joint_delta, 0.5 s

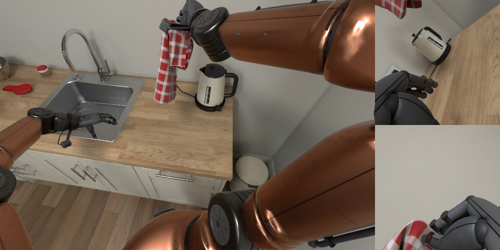R joints 24 -15 15 123 44 -19 -26, 480 -333 533, 75 5 -66, 54 -63 56, 0, tips 15 31 104, 18 44 106, 3 42 106, -11 38 102. L joints 6 72 20 53 16 56 -98, 601 -21 152, 0 -26 -97, -1 97 -26, 81, tips 13 10 103, 18 -89 104, 3 -89 105, -11 -90 102. Torso joints 277. Head -36 52. Camera 41 -44 749, 50 -36 -79, -59 -81 0

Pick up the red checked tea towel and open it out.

R613481668372764528252500t504539475i497473485m502485491r500500499 L500501500499500500500500
